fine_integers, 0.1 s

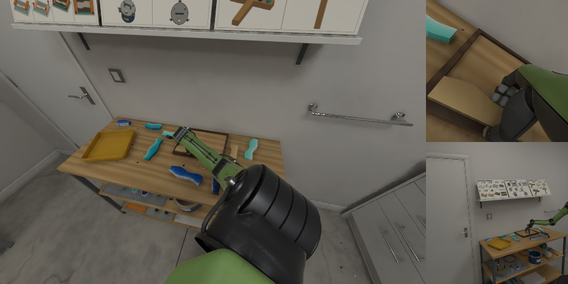R 526 -486 883, -2 10 -100, 25 -96 -10, 44, tips 15 17 124, 24 76 125, 6 76 125, -10 40 66. Base. Head -57 46. Camera 94 -68 1554, 38 -59 -72, -84 -54 0
52639,-48559,88310,-30195,-3924,80,4399,1493,1708,12450,2382,7601,12547,635,7611,12492,-989,4025,6562,0,0,0,-9996,8006

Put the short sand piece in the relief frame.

52642,-48583,89684,-30198,-3924,76,4384,1570,1677,12450,2380,7616,12547,632,7620,12488,-987,4025,6573,0,0,0,-9996,8006
